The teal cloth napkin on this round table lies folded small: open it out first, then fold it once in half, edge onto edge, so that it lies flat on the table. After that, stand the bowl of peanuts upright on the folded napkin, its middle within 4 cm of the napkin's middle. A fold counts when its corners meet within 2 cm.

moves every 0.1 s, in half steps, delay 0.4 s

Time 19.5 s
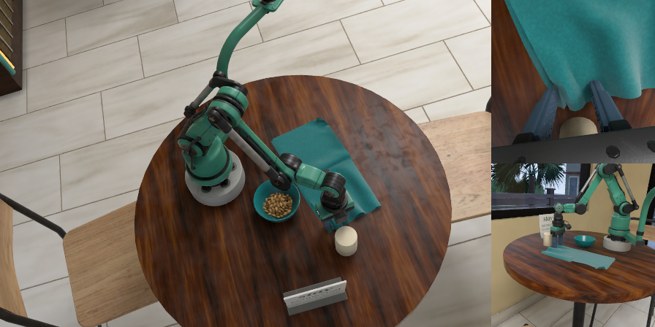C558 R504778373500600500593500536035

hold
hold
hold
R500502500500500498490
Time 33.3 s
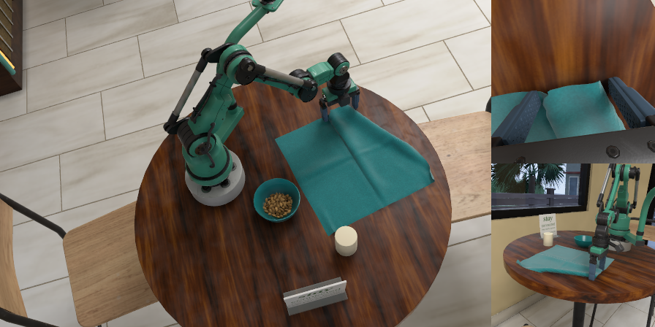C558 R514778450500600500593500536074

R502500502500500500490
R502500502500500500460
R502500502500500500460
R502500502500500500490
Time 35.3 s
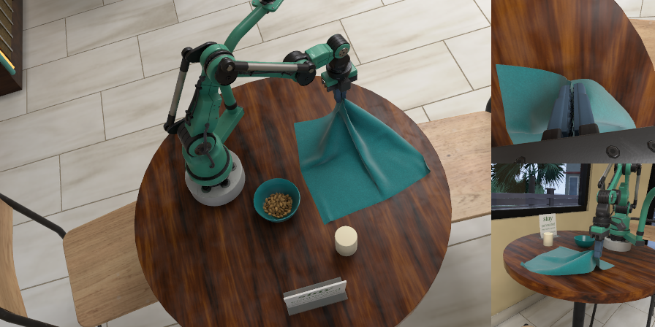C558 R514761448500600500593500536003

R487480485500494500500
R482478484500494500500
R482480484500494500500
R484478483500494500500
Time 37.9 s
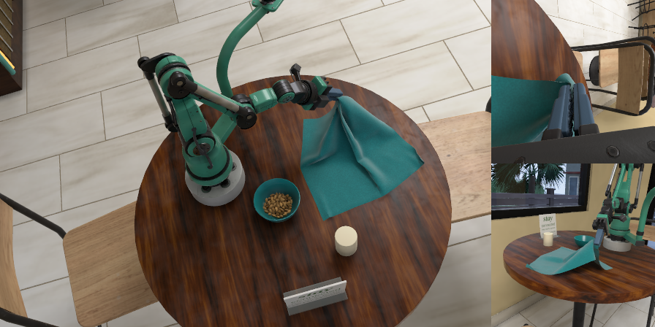C558 R513754446562568540561427530003

R501524530490462503500
R502514518494476503500
R501504506
hold
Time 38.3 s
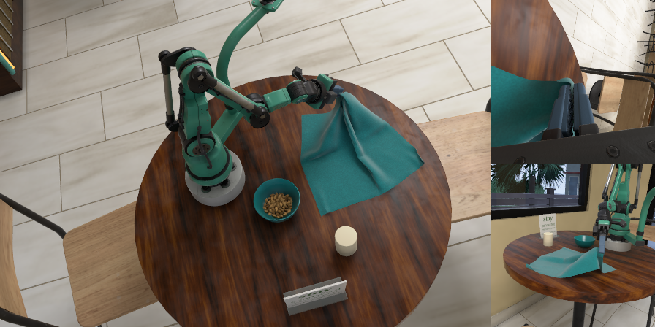C558 R514759453549572550552430550003

hold
hold
R507512507496504502500
R511522511492506505500
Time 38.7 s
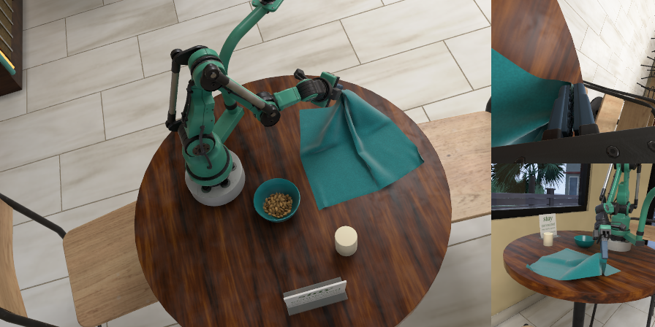C558 R514761456540574554545433559003

R504522504489508509500
R495520494485508511500
R487520487481506516500
R482520484478506518500
R482520482472508525500
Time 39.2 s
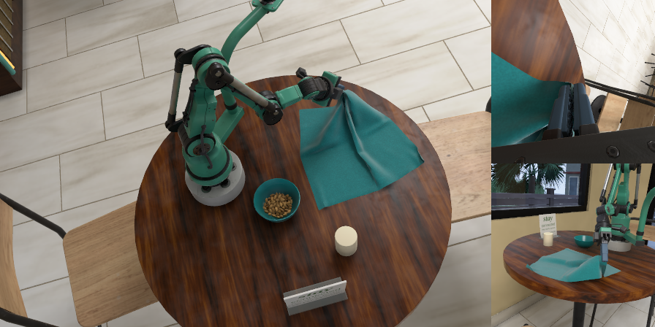C558 R515764457540576551548435560003

R482520482465508533500
R480518482461508538500
R482516484463510536500
R489510491476506522500
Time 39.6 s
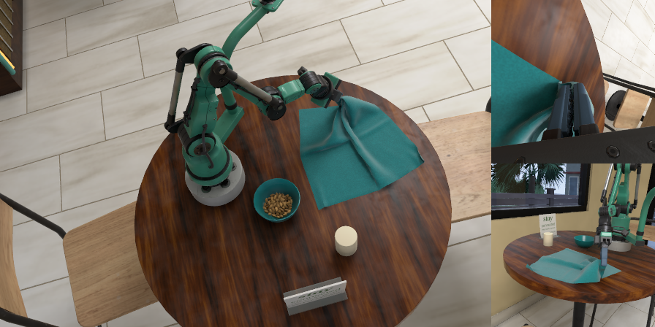C558 R513768455533587537557450565003

R496504496491502509500
hold
hold
hold
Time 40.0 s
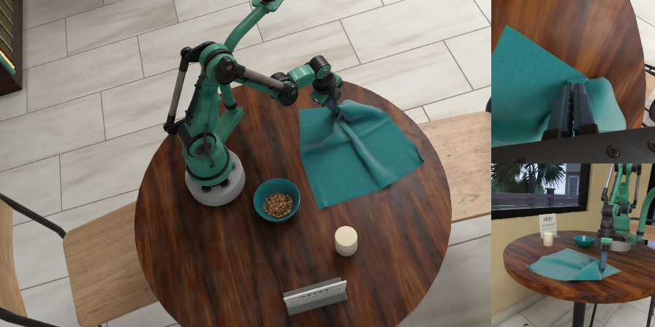C558 R509772451510599510571486569003

R505502491496510504500
R510504481493520509500
R510504479493522509500
R508506481495522509500
R507510485496520504500
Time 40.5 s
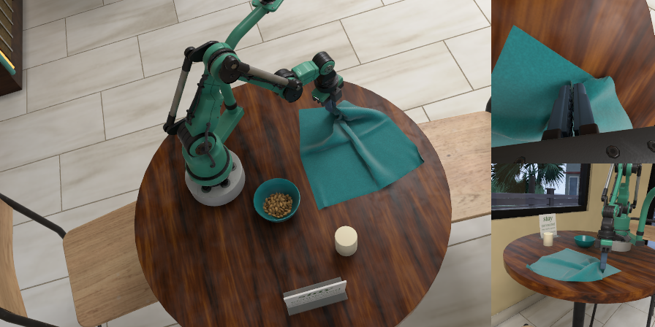C558 R508773450506600506572491569003

R507510487498518502500
R503506492500510500500
hold
hold
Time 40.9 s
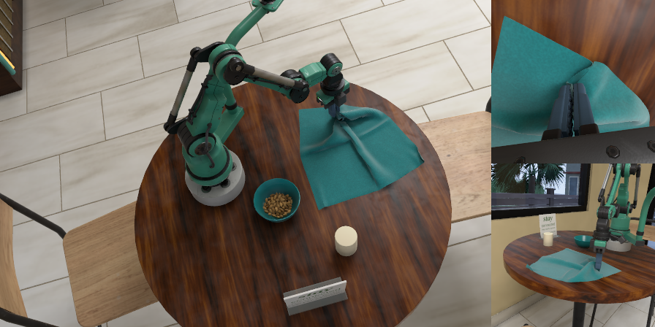C558 R510774446500600501582499557003

hold
hold
R500500500500500500521
R500498500
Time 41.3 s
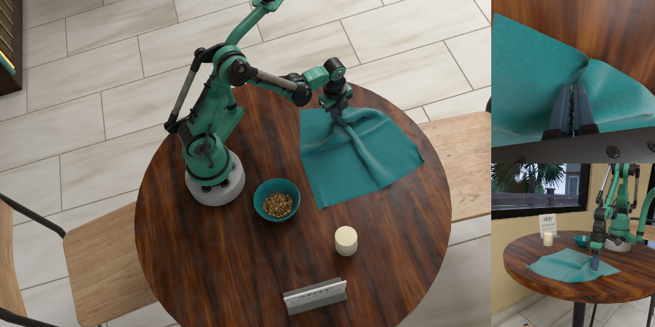C558 R511775445500600500587500550003

hold
R500498500
R500496500
R502494500
R504478502
R509462505500498500500
R517464512500480500500
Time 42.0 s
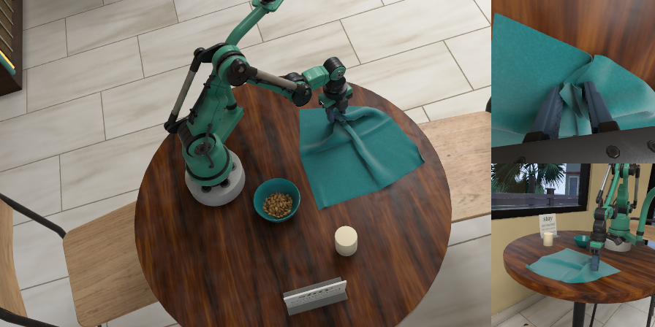C558 R511775445500600500587500550024

R524474516500460500500
R528482519500448500500
R528486519500450500500
R519492512500468500500
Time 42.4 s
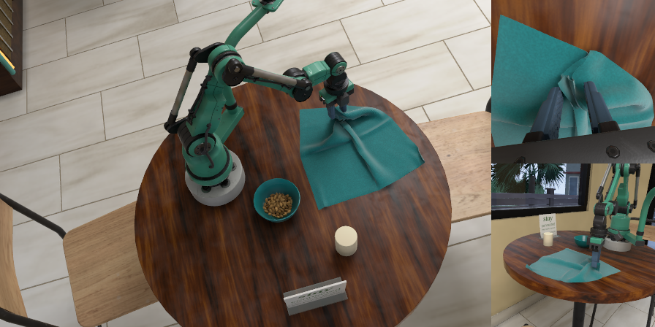C558 R512770445500600500586500551024

hold
R500500500
hold
R496500498500498500514
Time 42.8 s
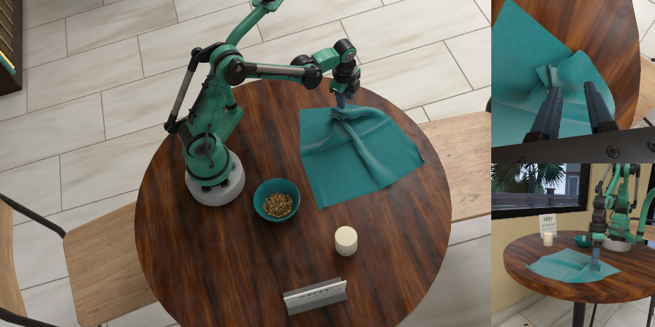C558 R518765449500600500564500577024

R479502490500480500500
R462504479500460500527
R456506476500452500500
R454508476500452500507
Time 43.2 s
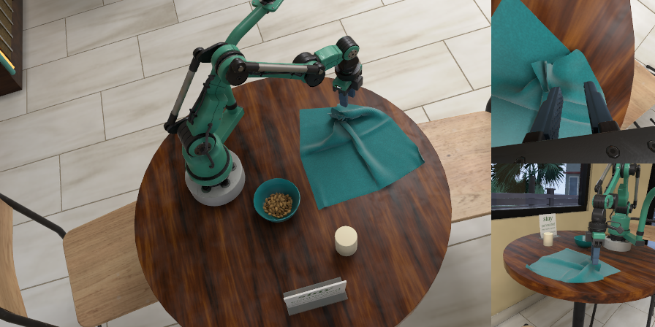C558 R519765449500600500560500580024

R458514478500458500500
R462520481500464500503
R466524483500468500500
R470526485500474500500
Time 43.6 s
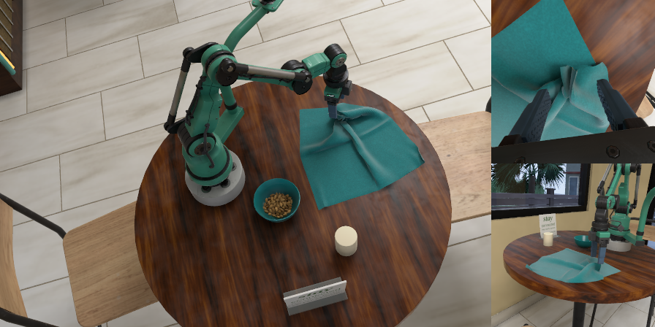C558 R510766445500600500534500594057

R483518492500486500500
hold
R500500500
hold
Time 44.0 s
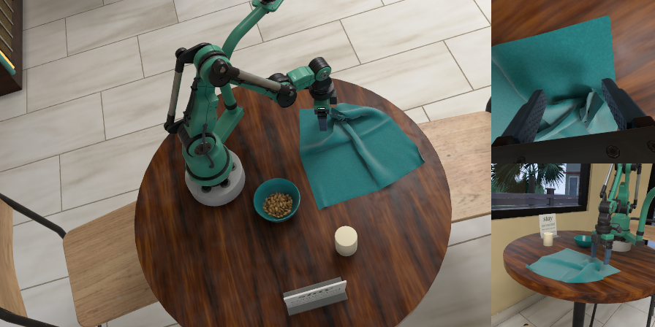C558 R502771441500600501508499600060

R500502500
R500512500
R500524500
R500524500
R500518500
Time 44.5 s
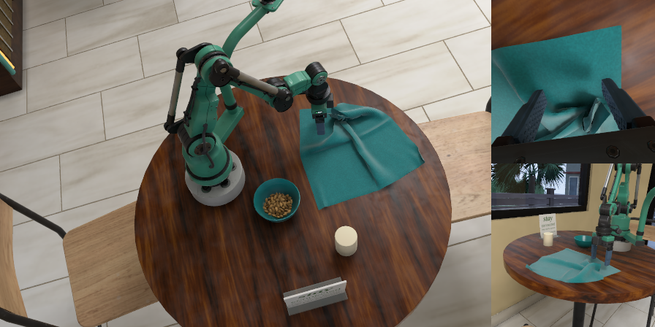C558 R501772440500600501504499600060

R500514500
R500512500
hold
hold
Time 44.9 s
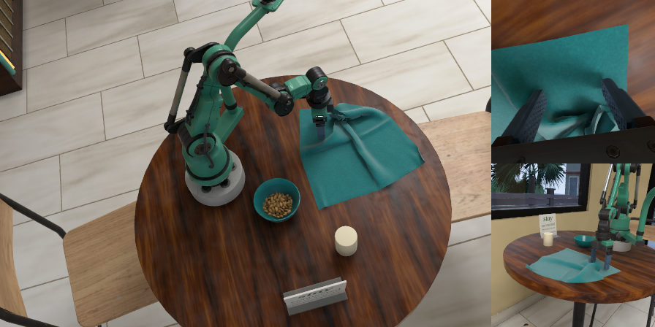C558 R501777440500600501504499600060

hold
hold
R483500488500484500500
R463500473500470500500
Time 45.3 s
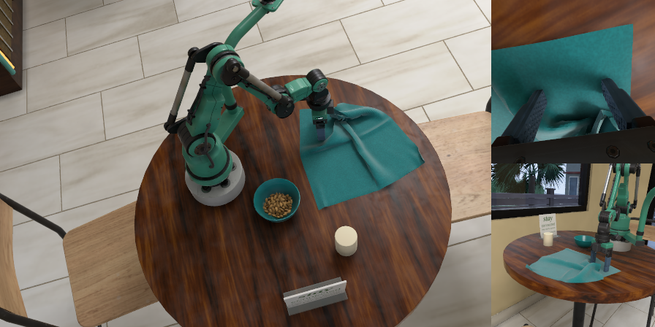C558 R501778440500600500504500600060

R457500468500464500500
R459500470500464502500
R459500468499466508500
R459500468496466516500
R461500467496466520500
